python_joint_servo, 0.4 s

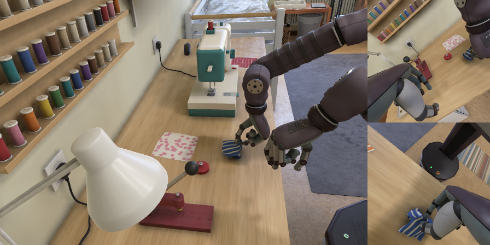R joints -47 70 -55 78 -143 -61 -6, 681 20 45, 57 0 -82, -82 0 -57, 0, tips 15 26 140, 17 41 141, 7 38 65, -9 37 57, -23 35 52. L joints -38 14 -54 128 -135 -4 117, 568 259 165, 0 0 -100, -100 0 0, 20, tips 15 -16 140, 15 -67 140, 6 -35 80, -9 -32 70, -22 -32 62. Torso joints 461. Camera 677 841 674, 20 -81 -55, -98 -19 -8
right.servo_j([-0.816, 1.221, -0.968, 1.353, -2.491, -1.071, -0.109])
right.gripper.move(0.000)
right.move_thumb(0.015, 0.026, 0.140)
right.move_index(0.017, 0.041, 0.141)
right.move_middle(0.007, 0.038, 0.065)
right.move_ring(-0.009, 0.037, 0.057)
right.move_little(-0.023, 0.035, 0.052)
left.servo_j([-0.659, 0.236, -0.946, 2.237, -2.353, -0.068, 2.050])
left.gripper.move(0.020)
left.move_thumb(0.015, -0.016, 0.140)
left.move_index(0.015, -0.067, 0.140)
left.move_middle(0.006, -0.035, 0.080)
left.move_ring(-0.009, -0.032, 0.070)
left.move_little(-0.022, -0.032, 0.062)
torso.move(0.461)

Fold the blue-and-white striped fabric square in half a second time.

right.servo_j([-0.894, 1.158, -0.946, 1.551, -2.493, -0.960, -0.135])
right.move_thumb(0.016, 0.036, 0.138)
right.move_index(0.018, 0.032, 0.136)
left.move_ring(-0.009, -0.033, 0.070)
